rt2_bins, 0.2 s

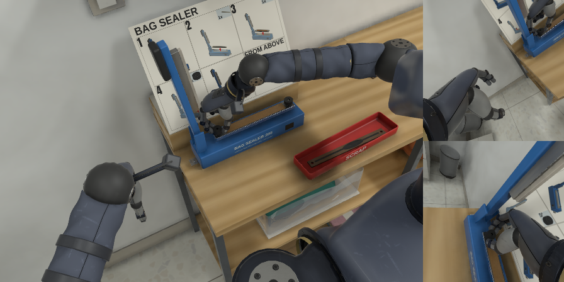R 581 95 90, 0 0 -100, 64 77 0, 19, tips 15 31 124, 23 65 125, 6 64 124, -10 40 59, -21 40 54. L 398 357 184, 0 0 -100, -100 0 0, 70, tips 15 -5 124, 24 -89 125, 7 -89 125, -10 -40 66, -21 -39 60. Base. Camera -74 310 810, 64 -19 -74, -41 -90 -12

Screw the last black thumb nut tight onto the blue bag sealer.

0 128 128 127 129 129 72 246 128 128 128 128 128 128 128 128 128 128 129 127 128 128 128 128 128 128 128 128 128 70 128 128 128 128 128 128 128 128 128 128 128 128 128 128 128 128 128 128
